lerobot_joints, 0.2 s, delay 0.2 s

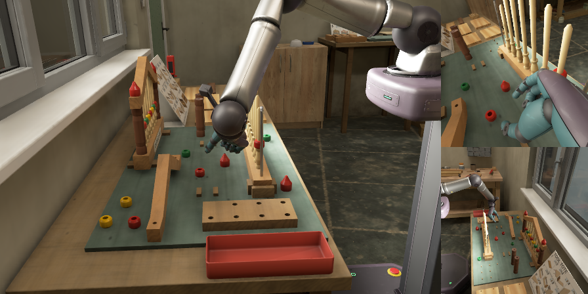R joints 3 73 35 80 99 -93 35, 573 -16 135, 49 -51 -71, -71 -70 1, 27, tips 14 18 124, 15 76 125, 6 43 74, -10 40 66, -21 39 59. Torso joints 731. Base. Camera 583 987 510, -2 -94 -35, -100 3 -3
{"j1.pos": 2.7, "j2.pos": 73.5, "j3.pos": 34.9, "j4.pos": 80.1, "j5.pos": 98.6, "j6.pos": -93.3, "j7.pos": 35.3, "grip.pos": 28, "thumb_x.pos": 14.4, "thumb_y.pos": 17.5, "thumb_z.pos": 124.0, "index_x.pos": 14.9, "index_y.pos": 76.1, "index_z.pos": 125.2, "middle_x.pos": 6.3, "middle_y.pos": 43.2, "middle_z.pos": 74.3, "ring_x.pos": -10.0, "ring_y.pos": 40.1, "ring_z.pos": 66.2, "little_x.pos": -21.1, "little_y.pos": 39.4, "little_z.pos": 59.3, "t1.pos": 731.0, "forward.pos": 0.0, "left.pos": 0.0, "turn_left.pos": 0.0}

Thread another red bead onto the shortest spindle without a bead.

{"j1.pos": 4.3, "j2.pos": 82.9, "j3.pos": 30.2, "j4.pos": 70.8, "j5.pos": 93.6, "j6.pos": -86.9, "j7.pos": 32.4, "grip.pos": 29, "thumb_x.pos": 14.6, "thumb_y.pos": 17.9, "thumb_z.pos": 124.0, "index_x.pos": 14.9, "index_y.pos": 76.2, "index_z.pos": 125.2, "middle_x.pos": 6.3, "middle_y.pos": 43.2, "middle_z.pos": 74.4, "ring_x.pos": -10.0, "ring_y.pos": 40.1, "ring_z.pos": 65.7, "little_x.pos": -20.9, "little_y.pos": 39.5, "little_z.pos": 59.4, "t1.pos": 731.0, "forward.pos": 0.0, "left.pos": 0.0, "turn_left.pos": 0.0}
